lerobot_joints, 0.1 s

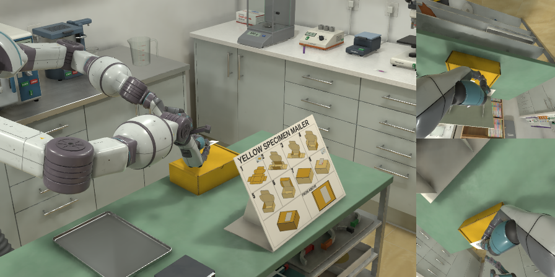R joints 96 27 -94 92 87 -39 171, 771 162 1040, 32 93 -17, -5 -16 -99, 0, tips 22 51 152, 26 65 154, 8 56 79. L joints 61 71 -61 122 23 -39 -92, 728 330 1080, 100 3 8, -9 43 90, 0, tips 44 -96 117, 40 -136 150, 7 -50 80. Torso joints 528. Base. Camera 886 -1625 1905, -5 90 -42, 100 5 -2
{"right_j1.pos": 95.6, "right_j2.pos": 27.4, "right_j3.pos": -94.0, "right_j4.pos": 91.6, "right_j5.pos": 86.7, "right_j6.pos": -38.8, "right_j7.pos": 170.9, "right_grip.pos": 0, "right_thumb_x.pos": 22.1, "right_thumb_y.pos": 50.6, "right_thumb_z.pos": 152.4, "right_index_x.pos": 25.6, "right_index_y.pos": 65.4, "right_index_z.pos": 153.9, "right_middle_x.pos": 8.4, "right_middle_y.pos": 56.2, "right_middle_z.pos": 78.5, "left_j1.pos": 60.6, "left_j2.pos": 71.4, "left_j3.pos": -60.6, "left_j4.pos": 122.2, "left_j5.pos": 22.6, "left_j6.pos": -39.3, "left_j7.pos": -92.2, "left_grip.pos": 0, "left_thumb_x.pos": 44.3, "left_thumb_y.pos": -95.6, "left_thumb_z.pos": 117.1, "left_index_x.pos": 40.1, "left_index_y.pos": -136.3, "left_index_z.pos": 149.9, "left_middle_x.pos": 7.4, "left_middle_y.pos": -50.2, "left_middle_z.pos": 79.9, "t1.pos": 528.4, "forward.pos": 0.0, "left.pos": 0.0, "turn_left.pos": 0.0}

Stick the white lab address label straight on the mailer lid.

{"right_j1.pos": 95.8, "right_j2.pos": 23.6, "right_j3.pos": -94.3, "right_j4.pos": 87.7, "right_j5.pos": 86.2, "right_j6.pos": -39.0, "right_j7.pos": 171.6, "right_grip.pos": 0, "right_thumb_x.pos": 26.5, "right_thumb_y.pos": 62.7, "right_thumb_z.pos": 148.4, "right_index_x.pos": 26.8, "right_index_y.pos": 55.4, "right_index_z.pos": 149.5, "right_middle_x.pos": 8.4, "right_middle_y.pos": 56.2, "right_middle_z.pos": 78.4, "left_j1.pos": 60.8, "left_j2.pos": 71.4, "left_j3.pos": -60.6, "left_j4.pos": 122.2, "left_j5.pos": 22.8, "left_j6.pos": -39.3, "left_j7.pos": -92.3, "left_grip.pos": 0, "left_thumb_x.pos": 45.1, "left_thumb_y.pos": -95.7, "left_thumb_z.pos": 117.6, "left_index_x.pos": 40.1, "left_index_y.pos": -136.4, "left_index_z.pos": 149.9, "left_middle_x.pos": 7.4, "left_middle_y.pos": -50.2, "left_middle_z.pos": 79.8, "t1.pos": 528.1, "forward.pos": -0.1, "left.pos": 0.0, "turn_left.pos": 0.0}
